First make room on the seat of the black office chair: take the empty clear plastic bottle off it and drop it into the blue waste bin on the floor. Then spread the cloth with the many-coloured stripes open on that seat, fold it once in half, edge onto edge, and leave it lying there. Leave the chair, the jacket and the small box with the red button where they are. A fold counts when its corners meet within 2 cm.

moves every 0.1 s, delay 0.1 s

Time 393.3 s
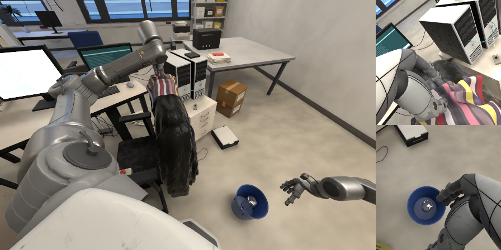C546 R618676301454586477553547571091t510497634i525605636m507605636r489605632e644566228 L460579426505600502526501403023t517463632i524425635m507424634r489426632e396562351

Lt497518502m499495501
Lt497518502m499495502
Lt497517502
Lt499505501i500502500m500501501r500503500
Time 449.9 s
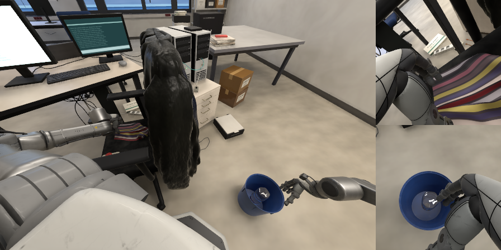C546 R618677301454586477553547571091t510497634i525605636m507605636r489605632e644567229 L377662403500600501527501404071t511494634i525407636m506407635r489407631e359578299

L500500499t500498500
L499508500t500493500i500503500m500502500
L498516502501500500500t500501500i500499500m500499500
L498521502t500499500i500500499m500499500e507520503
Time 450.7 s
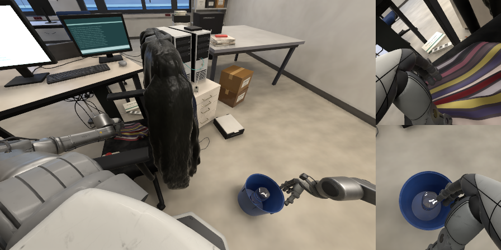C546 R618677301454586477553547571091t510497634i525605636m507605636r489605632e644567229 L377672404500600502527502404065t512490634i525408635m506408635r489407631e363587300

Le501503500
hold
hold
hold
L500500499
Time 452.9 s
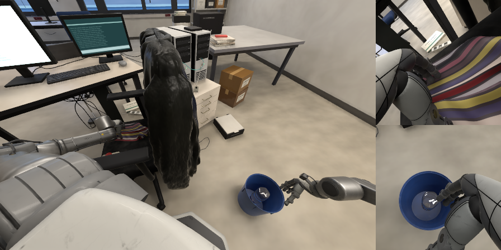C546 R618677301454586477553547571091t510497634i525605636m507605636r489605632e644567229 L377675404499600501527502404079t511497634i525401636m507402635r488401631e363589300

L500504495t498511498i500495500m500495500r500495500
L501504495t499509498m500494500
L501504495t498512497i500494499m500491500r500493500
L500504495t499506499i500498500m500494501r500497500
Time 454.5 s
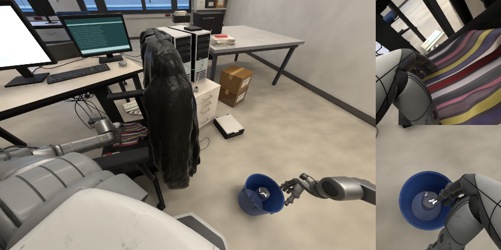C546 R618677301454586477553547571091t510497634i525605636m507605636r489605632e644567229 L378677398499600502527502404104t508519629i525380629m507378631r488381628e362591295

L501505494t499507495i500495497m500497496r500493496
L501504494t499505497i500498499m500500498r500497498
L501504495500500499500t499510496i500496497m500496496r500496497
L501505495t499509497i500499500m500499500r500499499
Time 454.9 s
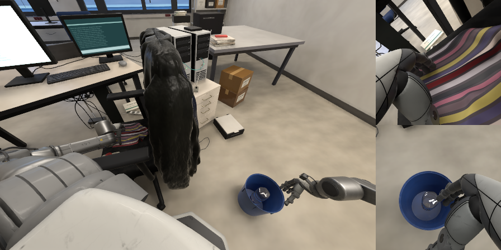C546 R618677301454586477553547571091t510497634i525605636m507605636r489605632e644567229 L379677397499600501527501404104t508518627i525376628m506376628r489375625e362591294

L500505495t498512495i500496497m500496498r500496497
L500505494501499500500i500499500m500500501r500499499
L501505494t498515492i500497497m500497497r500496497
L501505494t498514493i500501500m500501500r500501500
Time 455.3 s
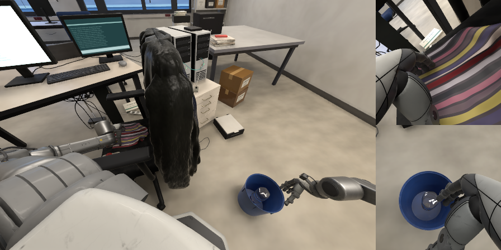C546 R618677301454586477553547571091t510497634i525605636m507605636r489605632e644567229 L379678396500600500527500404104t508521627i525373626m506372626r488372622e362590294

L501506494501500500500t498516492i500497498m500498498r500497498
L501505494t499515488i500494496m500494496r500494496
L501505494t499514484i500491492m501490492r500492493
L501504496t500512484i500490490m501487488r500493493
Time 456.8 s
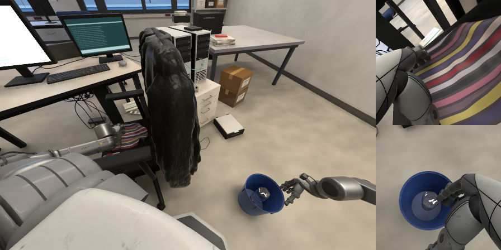C546 R618677301454586477553547571091t510497634i525605636m507605636r489605632e644567229 L380680393500600501527501404104t506538615i525359613m507358613r488358610e362592291

L500506499t500501499
L500505498
hold
L499504498
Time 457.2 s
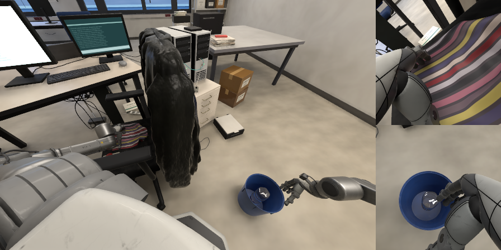C546 R618677301454586477553547571091t510497634i525605636m507605636r489605632e644567229 L380681393500600499527499404104t506540614i525359613m507358613r488358610e362592293

L494504496
L487503494
L481503492501499500500m499501501
L480503491t500499500
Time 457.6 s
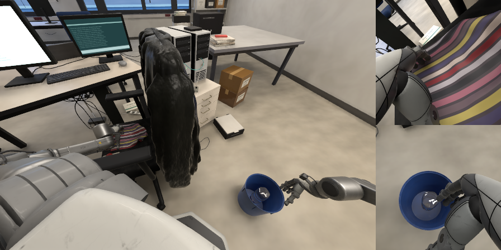C546 R618677301454586477553547571091t510497634i525605636m507605636r489605632e644567229 L376681392500600499527499404104t506540614i525359613m508357612r488358610e361591292

L479503491
L478503491t500499501m498502502
L478503491501499500500
L479503491
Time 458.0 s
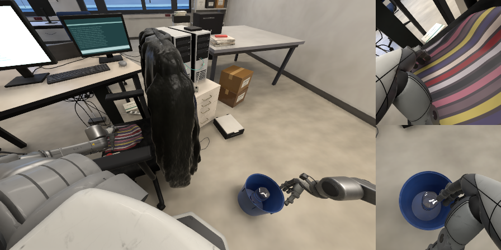C546 R618677301454586477553547571091t510497634i525605636m507605636r489605632e644567229 L368681389500600499528499404104t506540614i525359613m507357613r488358610e359589289

L480503491
L483503493m497503502
L489503495
hold
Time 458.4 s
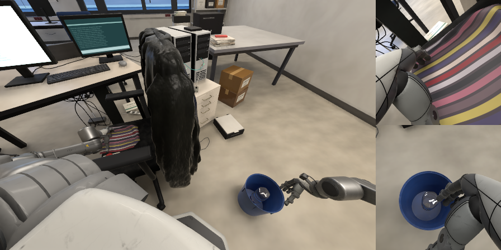C546 R618677301454586477553547571091t510497634i525605636m507605636r489605632e644567229 L361681387500600499529499404104t506540614i525359613m507358613r488358610e358586287

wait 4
Lt500498501m499503502
Le500497504
Le498485512
Le497477518
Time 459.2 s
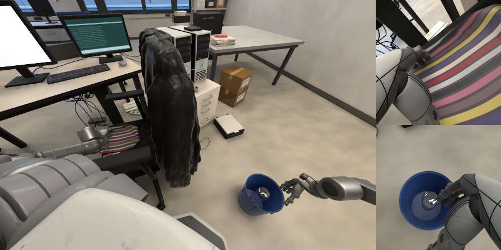C546 R618677301454586477553547571091t510497634i525605636m507605636r489605632e644567229 L361681387500600499529499404104t506539614i525359613m506358613r488358610e358585288

Le499479520
Lt500498502e501481519
Le502484518
Le502486515
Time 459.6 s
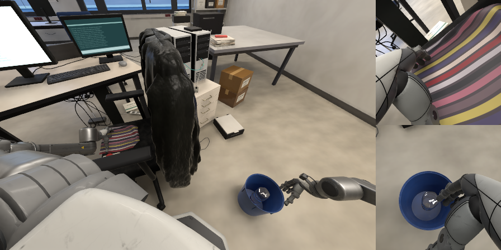C546 R618677301454586477553547571091t510497634i525605636m507605636r489605632e644567229 L361681386500600499529499404104t506539614i525359613m506358613r488358610e357574296

Le503489515
Le504491514
hold
Lt500497502
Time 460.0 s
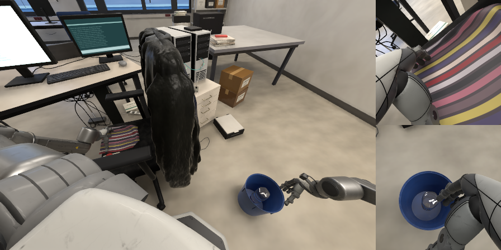C546 R618677301454586477553547571091t510497634i525605636m507605636r489605632e644567229 L361681386500600499529499404104t506540614i525359613m506358613r488358610e358567304

hold
Lm499503501
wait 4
L500503498501498500500
L503503497501494500500
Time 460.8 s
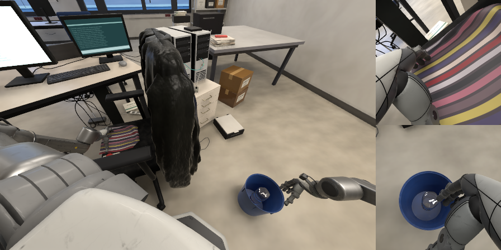C546 R618677301454586477553547571091t510497634i525605636m507605636r489605632e644567229 L361681386500600499529499404104t506540614i525359613m506358613r488358610e359566304

L507503497501490499500
L509503497501487499500m499502502
L510503497501486500500
L510503497500485501500
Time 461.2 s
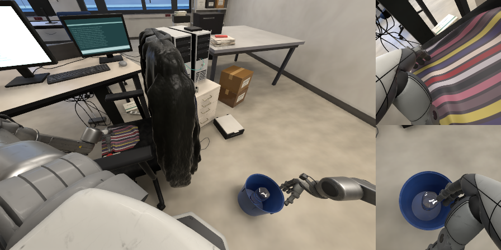C546 R618677301454586477553547571091t510497634i525605636m507605636r489605632e644567229 L363681386501600499543499410104t506539614i525359613m506358613r488358610e360565307

L511502497500484500500t500497502
L511503498501485500500t500497502
L511503498501485500500t500497502m500504503
L513503499500485500500
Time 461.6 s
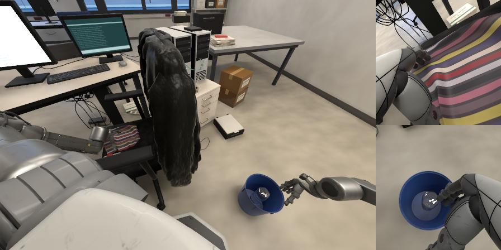C546 R618677301454586477553547571091t510497634i525605636m507605636r489605632e644567229 L367681385501600499561499421104t506539615i525359613m506358613r488358610e361565310

L513503499500485501500
L512503499500485501500t500498502m500505503
L512503500500485500500
L512504500500485500500
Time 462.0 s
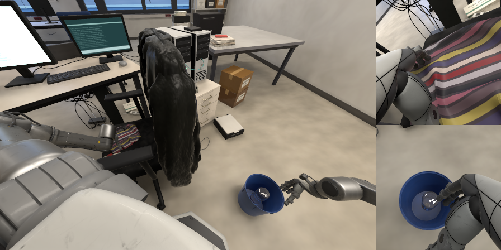C546 R618677301454586477553547571091t510497634i525605636m507605636r489605632e644567229 L372681385501600499577499436104t506539615i525359613m507357613r488358610e363568312

L512504499500485500500m499505502
L511503499500485500500
L509503500500485500500m499506503
L508504500500485500500
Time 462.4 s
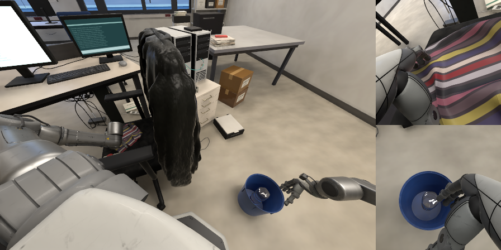C546 R618677301454586477553547571091t510497634i525605636m507605636r489605632e644567229 L376681386501600499587499451104t506539615i525359613m507358613r488358610e365573314

L508504499500484500500m498505503
L508504499500484500500t500497502
L507504500500485500500
L507504501499485500500
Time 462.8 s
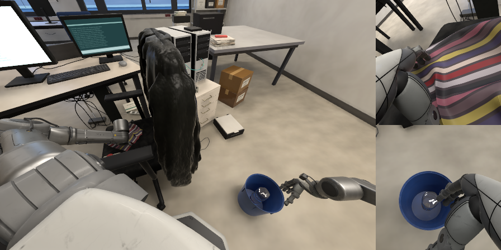C546 R618677301454586477553547571091t510497634i525605636m507605636r489605632e644567229 L379681386501600500596499474104t506539615i525359613m508358613r488358610e367579316

L507504501499484500500m497505503
L507504502500484500500
L507504502500485500500
L507504502500485500500
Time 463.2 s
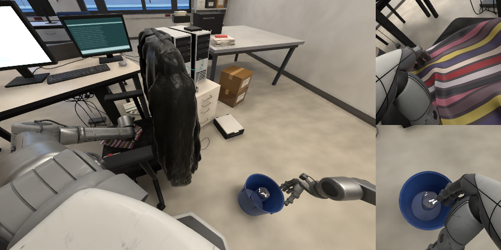C546 R618677301454586477553547571091t510497634i525605636m507605636r489605632e644567229 L381681388501600500600499495104t506539615i525359613m507358613r488358610e370584319

L506504503500484500500
L506504505500484500500
L505504509500485500500t500498501
L502504514500486500500
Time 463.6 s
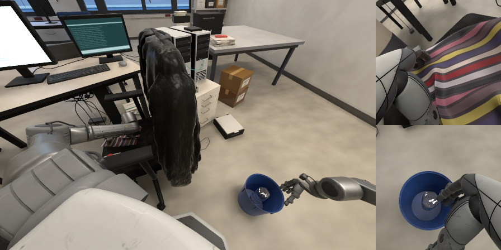C546 R618677301454586477553547571091t510497634i525605636m507605636r489605632e644567229 L383681389501600500599499513104t506539615i525359613m506358613r488358610e375589322

L498504518500489500500
L496504520500493500500
L494504521t500499501
L492504520
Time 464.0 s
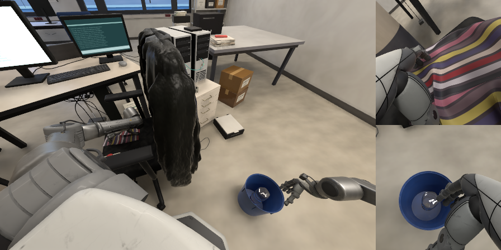C546 R618677301454586477553547571091t510497634i525605636m507605636r489605632e644567229 L382681398501600500596499529104t506539615i525359613m502358613r488358610e381594327

L492504519
L493504518m503504504
L495504513m504504504
L498504506
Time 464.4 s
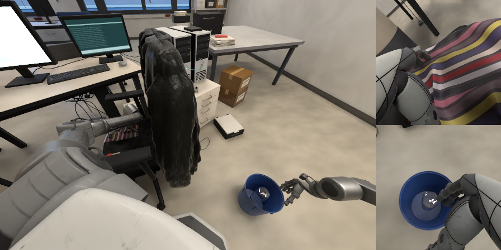C546 R618677301454586477553547571091t510497634i525605636m507605636r489605632e644567229 L379681406501600499596499529104t506539614i525359613m502359613r488358610e387596333

Lm505503503
Lm507503503
L499505500m507503502
Lt500497502m506503502
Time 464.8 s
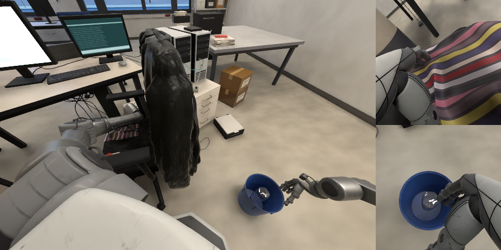C546 R618677301454586477553547571091t510497634i525605636m507605636r489605632e643567229 L379681406500600500596500529104t506540614i525359613m505359614r488358610e389596333

hold
hold
Lm503503502
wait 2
Lm503502502
Lt500497503
L500504497
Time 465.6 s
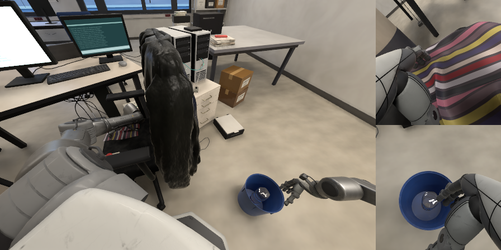C546 R618677301454586477553547571091t510497634i525605636m507605636r489605632e643567229 L379681407501600500596499529104t506540614i525359613m507359613r488358610e389596333

L502505491m502502502
L505505485t500497503
L507505479500501499500m498502502
L507505477m498503501
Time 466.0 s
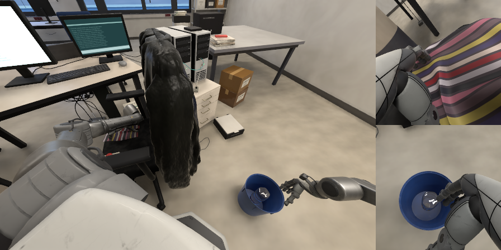C546 R618677301454586477553547571091t510497634i525605636m507605636r489605632e644567229 L380681404501600500596499529104t506539615i526359613m512358613r488358610e386596331

L507505477m498503502
L508505477t500497502m497503502
L508506477m496503502
L508506477
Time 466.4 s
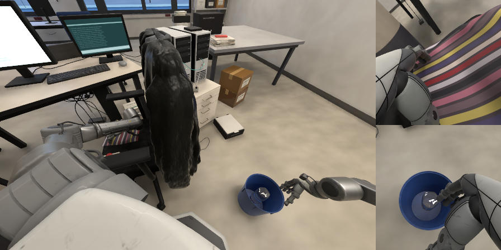C546 R618677301454586477553547571091t510497634i525605636m507605636r489605632e644567229 L383681394501600501596499529104t506539615i526359613m512358613r488358610e380594326

L508505477m495504503
L507505478m493504503
L507505480m493504503
L505505484m493504503
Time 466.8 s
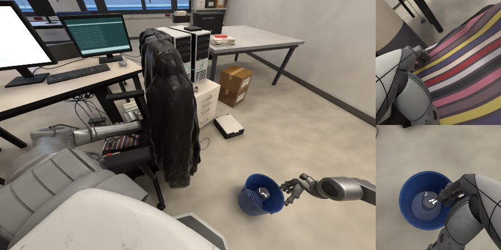C546 R618677301454586477553547571091t510497634i525605636m507605636r489605632e644567229 L386681386501600501596499529104t506539615i525359613m508358612r488358610e376593321

L503506490t500496503
hold
Lm496505504
hold
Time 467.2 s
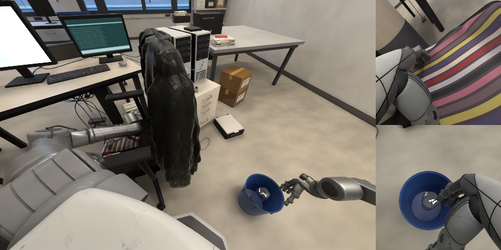C546 R618677301454586477553547571091t510497634i525605636m507605636r489605632e644567229 L387681383501600500596499529104t506539615i525359613m505357612r488358610e375593319

hold
Lm498505504
hold
L501501497m499505504
L501490497
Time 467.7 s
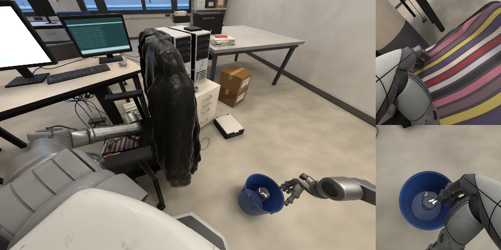C546 R618677301454586477553547571091t510497634i525605636m507605636r489605632e644567229 L387681383501600500596499529104t506539615i525359613m505358613r488358610e375593320

L499479499500502499500m500505503
L497469502501507500500t500501499m502500499
L497472502501512501500t500503498m502497497
L496483503500515501500m502496497
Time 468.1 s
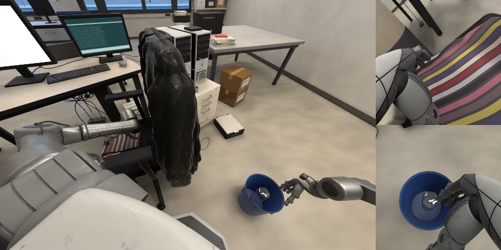C546 R618677301454586477553547571091t510497634i525605636m507605636r489605632e644567228 L387672383501600501598499522104t506537617i525359613m505362616r488358610e372587318

L495492504500517501500
L495495504501518501500t500501499e493483498
L496494504501518501500
L495494504501517501500
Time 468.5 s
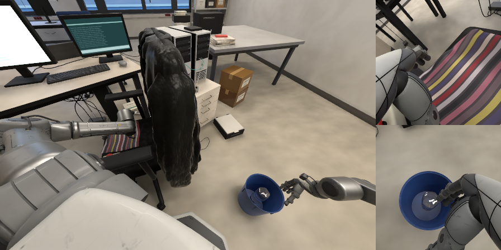C546 R618677301454586477553547571091t510497634i525605636m507605636r489605632e644567228 L385668385499600501600501495104t506539615i525359613m507359613r488358610e368578317

L495495504501517501500
L495495504501517501500
L495495504502518501500
L495495504502518501500
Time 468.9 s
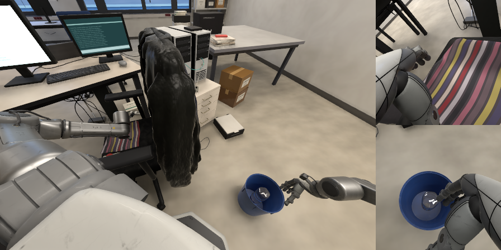C546 R618677301454586477553547571091t510497634i525605636m507605636r489605632e644567228 L382666387498600502595503469104t506539615i525359613m507359613r488358610e365571315

L495495504501517501500
L495495504501517501500
L494494504501517501500
L494494504501517501500
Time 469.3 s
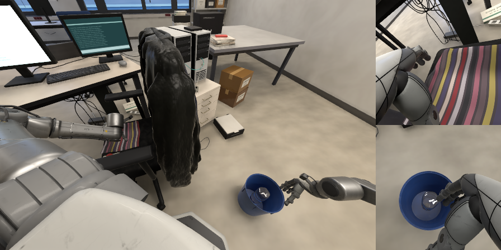C546 R618677301454586477553547571091t510497634i525605636m507605636r489605632e644567228 L380665389497600503585504447104t506539615i525359613m507359613r488358610e363564313

L495494504502518501500e498483499
L495495503502517500500
L495495503501517500500
L495495504501516501500
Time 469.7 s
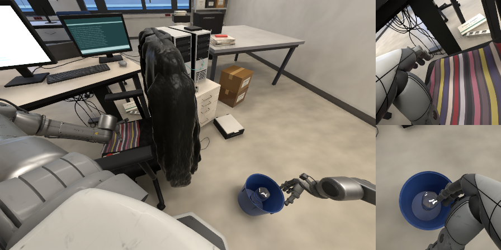C546 R618677301454586477553547571091t510497634i525605636m507605636r489605632e644567228 L378663392496600506565507424104t506539615i525359613m507359613r488358610e362556312

L496495503501514501500
L496496502501512500500
L497497501501507500500
L499498500501503500500
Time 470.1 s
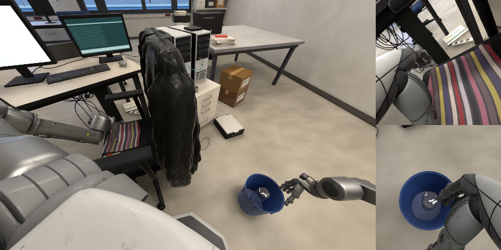C546 R618677301454586477553547571091t510497634i525605636m507605636r489605632e644567228 L376661393496600507549508413104t506539615i525359613m507359613r488358610e361552311

hold
hold
hold
L506506503498503499500
L511514508497507498500
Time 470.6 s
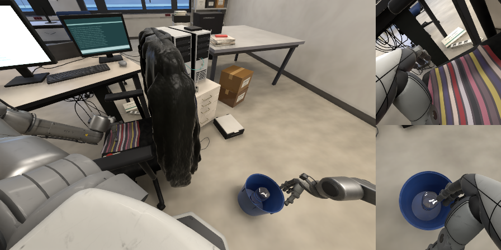C546 R618677301454586477553547571091t510497634i525605636m507605636r489605632e644567229 L376661393496600508547508412104t506539615i525359613m507359613r488358610e361551310

L514519512496508498500
L515522512496509499500
L513524510497508499500
L509525506498505499500
